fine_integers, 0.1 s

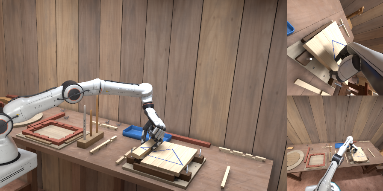R 559 -542 94, -41 19 -89, -4 -98 -19, 23, tips 21 35 177, 21 96 178, 9 64 89, -14 61 80, -31 59 72. Base. Camera -837 -1119 790, 88 39 -27, 42 -90 6
55937,-54246,9350,-28810,-54,6178,2335,2087,3522,17659,2077,9558,17809,930,6415,8892,-1421,6109,7962,-3106,5921,7220,0,0,0

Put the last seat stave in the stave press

56004,-54099,9423,-28811,-58,6175,806,2346,6770,16667,2611,6257,16723,930,6419,8885,-1442,6149,7929,-3044,5919,7221,-1,1,2
